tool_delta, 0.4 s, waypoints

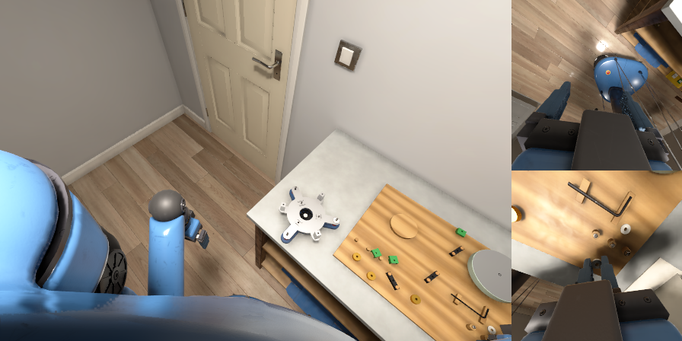R 599 772 -30, 1 100 -1, 100 -1 -6, 18. L -201 726 240, 0 100 0, 95 0 -31, 94. Base. Camera 836, 0 83 56, 100 0 0

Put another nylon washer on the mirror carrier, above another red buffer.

R587384463500502501482 L500500500500500500500 B500500500
